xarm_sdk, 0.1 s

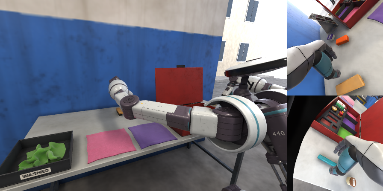R 620 -593 920, 0 -21 -98, 6 98 -20, 61, tips 21 17 153, 30 99 155, 6 99 155. L 952 371 922, 24 0 -97, 1 100 0, 50, tips 21 -23 153, 30 -93 155, 6 -93 155. Base. Camera -233 748 1361, 87 -40 -28, -41 -91 2
right.set_servo_cartesian([620.5, -592.7, 919.6, -168.2, 0.6, 176.7])
right.set_gripper_position(439)
right.move_thumb(21.1, 17.1, 153.3)
right.move_index(30.2, 99.2, 154.7)
right.move_middle(5.6, 98.8, 154.5)
left.set_servo_cartesian([951.7, 370.8, 922.4, 179.9, 14.0, 179.4])
left.set_gripper_position(359)
left.move_thumb(21.2, -22.5, 153.1)
left.move_index(29.6, -93.2, 154.7)
left.move_middle(6.3, -93.1, 154.5)
base.move(0.0, 0.0, 0.0)

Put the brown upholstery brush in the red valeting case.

right.set_servo_cartesian([617.2, -608.6, 919.7, -168.0, 0.6, 176.7])
right.set_gripper_position(437)
right.move_thumb(21.0, 16.5, 153.3)
right.move_index(30.2, 99.0, 154.7)
right.move_middle(5.6, 98.7, 154.5)
left.set_servo_cartesian([951.8, 370.8, 922.4, 179.9, 14.0, 179.4])
left.set_gripper_position(364)
left.move_thumb(21.8, -23.0, 153.1)
left.move_index(29.7, -92.8, 154.7)
left.move_middle(6.3, -93.1, 154.6)
base.move(3.2, 13.5, 0.0)
